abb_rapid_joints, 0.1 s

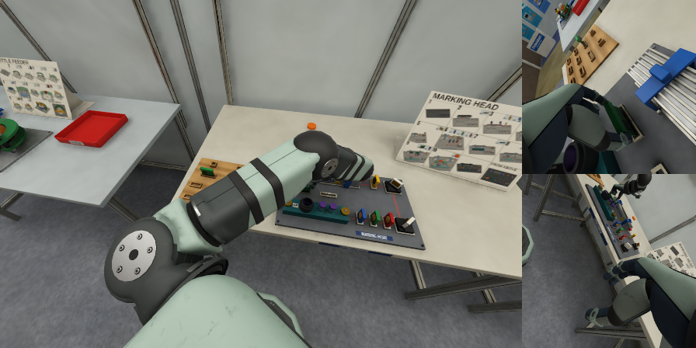R joints 149 36 -66 97 -69 -42 -80, 322 -485 182, 0 0 -100, 58 82 0, 51, tips 12 8 104, 20 71 105, 5 71 105, -8 34 56. L joints 105 -15 13 58 63 -56 91, 533 185 58, 7 -5 -100, 53 -84 8, 33, tips 13 -10 104, 13 -73 106, 5 -37 53, -8 -36 46. Torso joints 777. Base. Head 40 52. Camera 112 46 654, 47 40 -78, 64 -76 0
T_ROB_R: MoveAbsJ [148.8,35.7,-66.5,97.0,-68.9,-41.7,-80.4], vmax, fine, tool0;
T_ROB_R: g_MoveTo 50.6;
T_ROB_R: Set_thumb [12.3,7.6,104.4];
T_ROB_R: Set_index [20.1,70.8,105.3];
T_ROB_R: Set_middle [5.0,70.9,105.3];
T_ROB_R: Set_ring [-8.2,33.9,55.6];
T_ROB_L: MoveAbsJ [104.8,-14.6,13.4,57.9,63.2,-56.3,91.0], vmax, fine, tool0;
T_ROB_L: g_MoveTo 32.9;
T_ROB_L: Set_thumb [13.3,-9.8,104.4];
T_ROB_L: Set_index [12.7,-73.3,105.9];
T_ROB_L: Set_middle [5.3,-37.3,52.9];
T_ROB_L: Set_ring [-8.3,-36.1,46.5];
Set_torso [777.2];
Set_base [0.0,0.0,0.0];
Set_head [40.1,51.6];

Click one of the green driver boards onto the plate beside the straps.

T_ROB_R: g_MoveTo 51.1;
T_ROB_R: Set_thumb [12.4,6.8,104.5];
T_ROB_R: Set_index [20.2,70.9,105.3];
T_ROB_R: Set_middle [5.0,71.1,105.3];
T_ROB_R: Set_ring [-8.2,33.8,55.7];
T_ROB_L: g_MoveTo 18.4;
T_ROB_L: Set_thumb [14.7,-22.6,103.2];
T_ROB_L: Set_index [13.8,-61.0,105.5];
T_ROB_L: Set_middle [5.4,-37.3,52.8];
T_ROB_L: Set_ring [-8.2,-36.1,46.4];
Set_base [0.1,0.0,0.0];
